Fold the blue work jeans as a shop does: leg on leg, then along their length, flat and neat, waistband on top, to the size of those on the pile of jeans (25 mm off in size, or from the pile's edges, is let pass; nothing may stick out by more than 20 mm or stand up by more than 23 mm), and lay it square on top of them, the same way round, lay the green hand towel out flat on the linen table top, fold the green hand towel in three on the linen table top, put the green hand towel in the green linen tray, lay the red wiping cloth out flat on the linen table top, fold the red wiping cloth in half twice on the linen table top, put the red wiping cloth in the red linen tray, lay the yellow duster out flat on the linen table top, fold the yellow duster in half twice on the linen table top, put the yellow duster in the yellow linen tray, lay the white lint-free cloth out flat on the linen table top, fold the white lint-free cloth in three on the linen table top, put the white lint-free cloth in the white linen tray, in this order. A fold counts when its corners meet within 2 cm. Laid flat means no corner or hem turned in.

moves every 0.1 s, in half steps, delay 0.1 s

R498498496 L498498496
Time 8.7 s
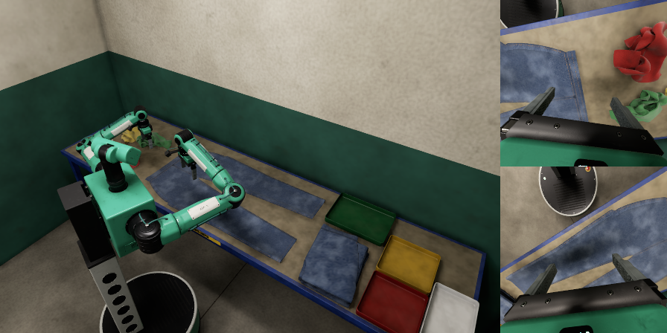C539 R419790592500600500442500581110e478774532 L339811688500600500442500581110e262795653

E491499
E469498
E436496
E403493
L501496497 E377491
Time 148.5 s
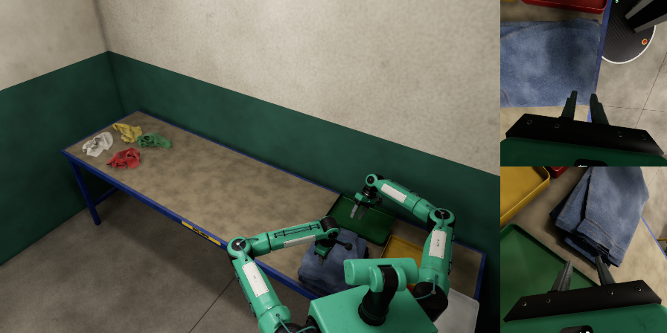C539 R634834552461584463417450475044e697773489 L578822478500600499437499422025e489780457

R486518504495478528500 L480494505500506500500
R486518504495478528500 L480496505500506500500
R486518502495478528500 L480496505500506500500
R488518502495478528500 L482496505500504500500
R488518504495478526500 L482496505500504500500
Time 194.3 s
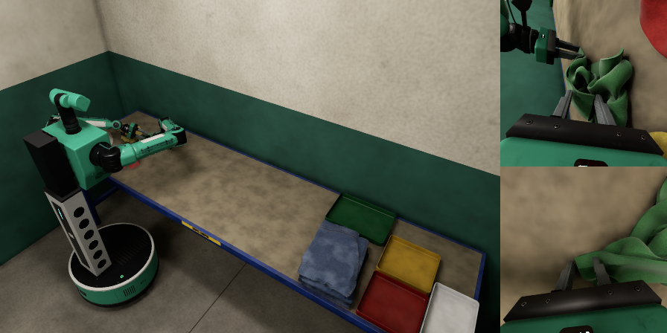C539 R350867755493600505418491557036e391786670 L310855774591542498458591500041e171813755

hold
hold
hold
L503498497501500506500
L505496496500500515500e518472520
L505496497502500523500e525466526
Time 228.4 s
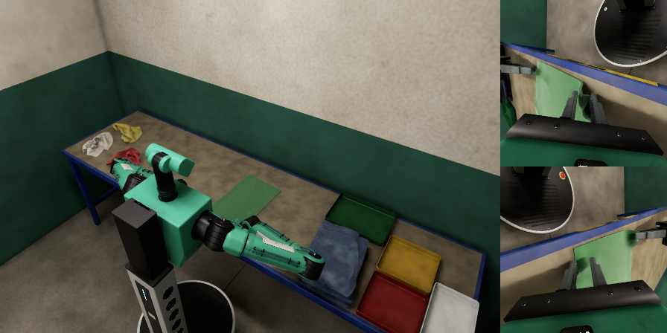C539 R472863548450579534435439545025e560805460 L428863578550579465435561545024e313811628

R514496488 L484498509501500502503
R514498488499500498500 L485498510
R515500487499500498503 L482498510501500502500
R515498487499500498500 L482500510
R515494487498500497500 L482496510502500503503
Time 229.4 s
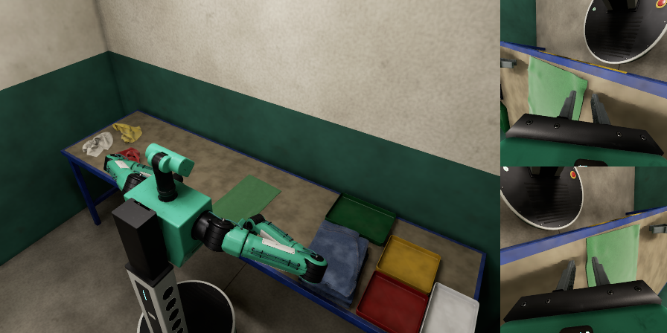C539 R481857543456584531431446548032e561797452 L420858585544584469431554548030e307802627

R518468497493500490504 L490470517507500510500
R512480499 L495480511
L498492504501500502500
hold
L501500497500500500505
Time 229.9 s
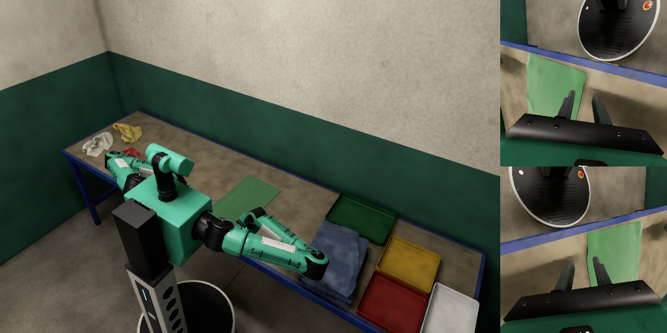C539 R485851543461588527427453551036e561794454 L418852589538588473427547550034e308799629

hold
L499500498500500500497
hold
hold
hold
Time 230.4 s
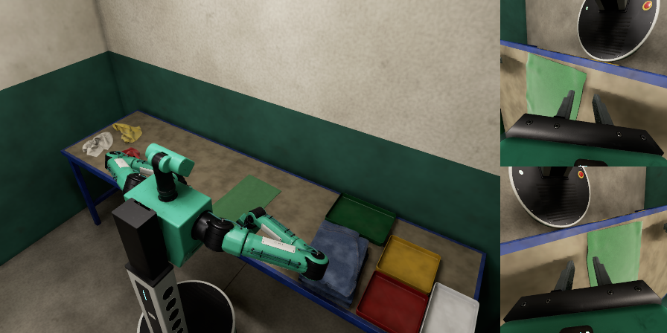C539 R485851543461588527427453550036e561794454 L418852588538588473427547550036e308800629

L499498498
hold
L501498497
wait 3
R496500501499492496500 L501498497506508501500
R491500501500482490503e508502536 L504498495509518503503
R489500505501474487500 L507498495512526504500e538504523
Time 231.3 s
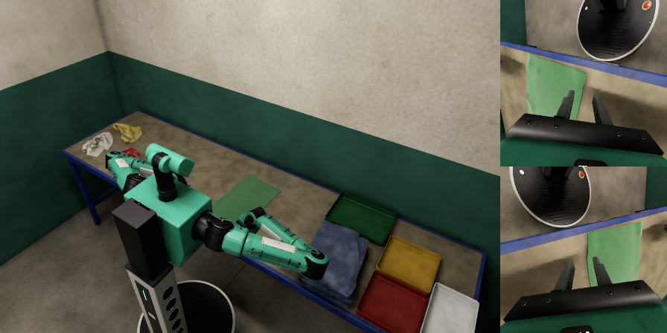C539 R485851543462589526426454549036e562795455 L418852588537589474428546552036e309800629

R487498506501470484495 L508498494515530504495
R486498505502468482500 L507498493517532503500
R486498505502468482500 L507500493517532503500
R486498505503468483500 L507498493518532505500
R487500506501468484500 L507498493516532506500
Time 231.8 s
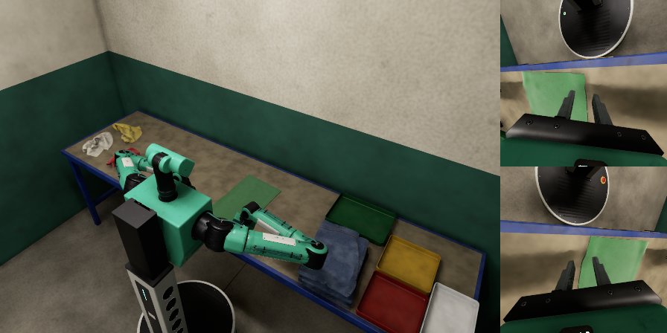C539 R482851544470594517409466525034e564796469 L421852587528593477445535576034e320802635

R487500506500466483500 L507498493515532504500
R486500505502466482503 L508500494517532503503
R486500505503468483500 L507500493518534505500
R488500504503468483497 L506500491518534505495
R487502502501468484500 L504500492515534504500
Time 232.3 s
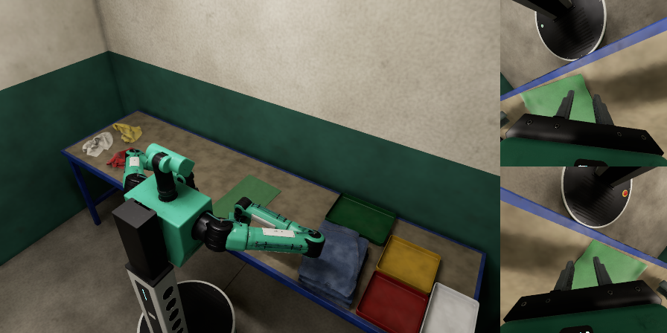C539 R478852546480597511402481495037e563798484 L423852585517597485470519593037e333804640

R485502503500468486495 L504502492512534504495
R484502501499468488500 L503502491511534502500
R484504499500468490500 L503502491511534502500
R483504497500468490500 L502504489509534503500
R484506494500468490500 L501504487511536505500e537492508
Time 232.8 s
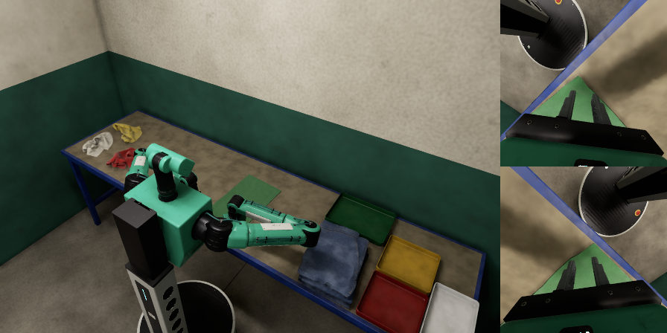C539 R475853547490599507406493466031e561799498 L424853584511599493501507600031e344804643

R483506497500468490500 L499506488511536505500
R483506497500468490500 L499506488509534503500
R483506497500468490500 L499506488509534503500
R485504496499468488500e487492545 L499506488509536503500
R485506496498470489500e486492544 L500506490509536503500
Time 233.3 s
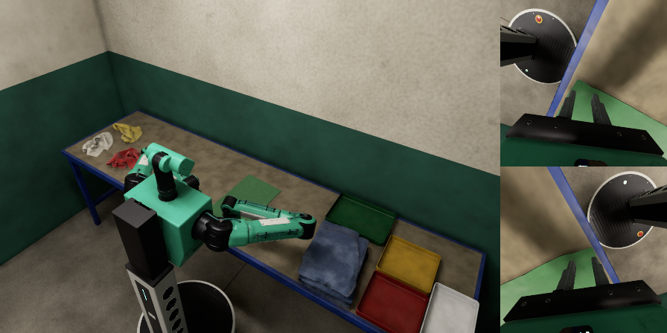C539 R471855546497600505421501439031e558799509 L424854581506600499534499594031e353803644

R486508497499470491503e486496539 L500508490509534503503
R486518497500474493500 L500518490507528503500
R489528498500480493500 L500528490507522503496
R492532498501490497496 L500532493504512502500
R496530498502496499500 L498532497
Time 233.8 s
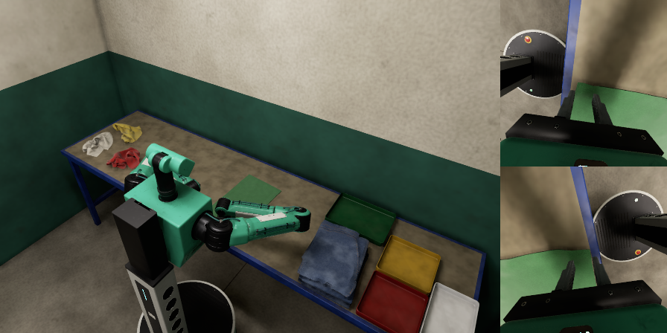C539 R467859546504600505439506421034e554800519 L425859579504600505559493581033e361805644

R501518497 L499518498
R499506498500500500500
R499500498
R499498498
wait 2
R496506498 L496506498
